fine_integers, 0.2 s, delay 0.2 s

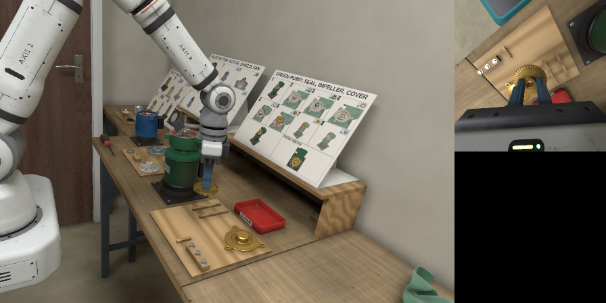R 514 -72 927, -1 -1 -100, 46 89 -1, 21. Camera 137 -709 1292, 52 78 -35, 85 -51 14
51398,-7235,92739,-7467,-30430,147,2092

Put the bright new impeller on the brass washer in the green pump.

52500,557,102070,-18280,-25516,155,1040
